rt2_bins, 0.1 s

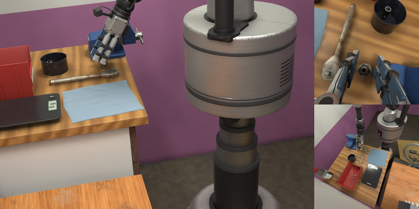R 486 105 52, 37 39 -84, 73 -68 0, 43. Camera -617 1329 731, 51 -71 -48, -83 -55 -6

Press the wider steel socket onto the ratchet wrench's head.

0 128 128 124 128 128 128 156
